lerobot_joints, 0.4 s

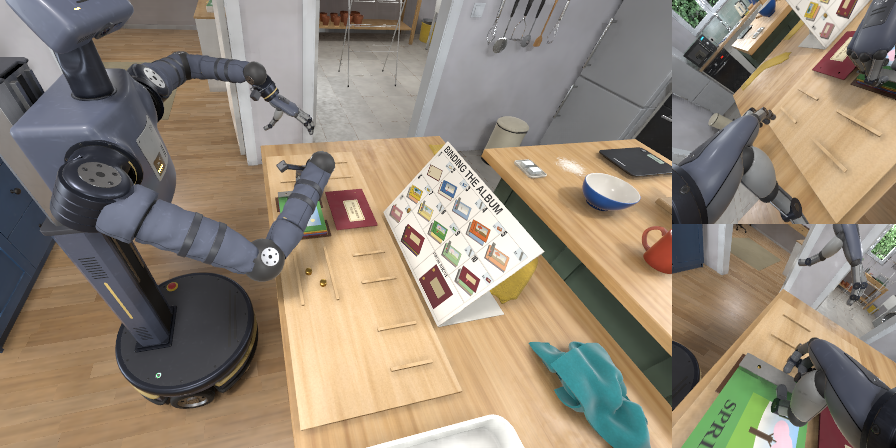R joints 57 13 -60 84 82 -76 -30, 479 76 40, -15 3 -99, -1 100 3, 10, tips 18 29 107, 18 63 108, 7 44 66, -10 41 59, -22 40 53. L joints 39 79 -36 124 68 -64 29, 475 322 123, 0 0 -100, -97 25 0, 96, tips 15 36 107, 21 -129 108, 4 -130 109, -12 -130 105, -30 -123 86. Torso joints 627. Base. Camera 369 -740 725, 21 68 -71, 97 -22 7
{"right_j1.pos": 56.9, "right_j2.pos": 12.8, "right_j3.pos": -59.8, "right_j4.pos": 83.9, "right_j5.pos": 81.7, "right_j6.pos": -75.9, "right_j7.pos": -30.0, "right_grip.pos": 10, "right_thumb_x.pos": 17.6, "right_thumb_y.pos": 28.9, "right_thumb_z.pos": 106.6, "right_index_x.pos": 17.8, "right_index_y.pos": 63.5, "right_index_z.pos": 108.3, "right_middle_x.pos": 6.6, "right_middle_y.pos": 44.2, "right_middle_z.pos": 65.9, "right_ring_x.pos": -10.3, "right_ring_y.pos": 41.3, "right_ring_z.pos": 58.8, "right_little_x.pos": -21.9, "right_little_y.pos": 40.4, "right_little_z.pos": 53.4, "left_j1.pos": 38.7, "left_j2.pos": 78.9, "left_j3.pos": -35.9, "left_j4.pos": 123.9, "left_j5.pos": 67.7, "left_j6.pos": -64.2, "left_j7.pos": 28.6, "left_grip.pos": 100, "left_thumb_x.pos": 14.7, "left_thumb_y.pos": 35.6, "left_thumb_z.pos": 106.9, "left_index_x.pos": 20.7, "left_index_y.pos": -128.6, "left_index_z.pos": 108.4, "left_middle_x.pos": 4.5, "left_middle_y.pos": -129.6, "left_middle_z.pos": 109.2, "left_ring_x.pos": -12.2, "left_ring_y.pos": -130.3, "left_ring_z.pos": 105.0, "left_little_x.pos": -30.1, "left_little_y.pos": -123.2, "left_little_z.pos": 85.7, "t1.pos": 627.1, "forward.pos": 0.0, "left.pos": 0.0, "turn_left.pos": 0.0}

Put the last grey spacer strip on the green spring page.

{"right_j1.pos": 56.3, "right_j2.pos": 12.7, "right_j3.pos": -60.1, "right_j4.pos": 83.7, "right_j5.pos": 81.2, "right_j6.pos": -75.3, "right_j7.pos": -30.4, "right_grip.pos": 0, "right_thumb_x.pos": 17.2, "right_thumb_y.pos": 29.8, "right_thumb_z.pos": 105.5, "right_index_x.pos": 18.5, "right_index_y.pos": 58.6, "right_index_z.pos": 106.3, "right_middle_x.pos": 6.6, "right_middle_y.pos": 44.3, "right_middle_z.pos": 65.9, "right_ring_x.pos": -10.5, "right_ring_y.pos": 41.5, "right_ring_z.pos": 58.8, "right_little_x.pos": -21.3, "right_little_y.pos": 40.6, "right_little_z.pos": 54.2, "left_j1.pos": 38.7, "left_j2.pos": 78.9, "left_j3.pos": -35.9, "left_j4.pos": 123.9, "left_j5.pos": 67.7, "left_j6.pos": -64.1, "left_j7.pos": 28.6, "left_grip.pos": 100, "left_thumb_x.pos": 14.6, "left_thumb_y.pos": 35.6, "left_thumb_z.pos": 107.6, "left_index_x.pos": 21.2, "left_index_y.pos": -129.0, "left_index_z.pos": 108.1, "left_middle_x.pos": 4.5, "left_middle_y.pos": -130.0, "left_middle_z.pos": 109.0, "left_ring_x.pos": -12.1, "left_ring_y.pos": -130.3, "left_ring_z.pos": 104.9, "left_little_x.pos": -30.8, "left_little_y.pos": -125.1, "left_little_z.pos": 84.0, "t1.pos": 627.1, "forward.pos": 0.1, "left.pos": 0.0, "turn_left.pos": 0.0}
